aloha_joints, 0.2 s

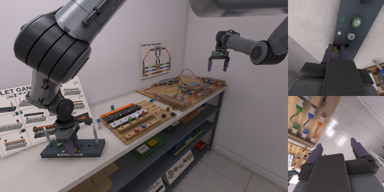R joints 30 -3 -4 74 -3 -104 9, 590 -188 256, 0 0 -100, 0 -100 0, 94. L joints -46 27 39 78 -56 -33 118, 35 591 39, 0 0 -100, 100 7 0, 25. Torso joints 785. Base. Camera -407 239 490, 91 8 -40, 8 -100 -2
[-0.795, 0.474, 0.672, 1.370, -0.972, -0.569, 2.055, 0.27, 0.516, -0.057, -0.072, 1.292, -0.060, -1.811, 0.149, 1.00, 0.785, 0.000, 0.000, 0.000]

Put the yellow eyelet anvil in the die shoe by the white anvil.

[-0.795, 0.474, 0.672, 1.370, -0.972, -0.570, 2.055, 0.38, 0.516, -0.057, -0.072, 1.292, -0.060, -1.811, 0.149, 1.00, 0.785, 0.000, 0.000, 0.000]
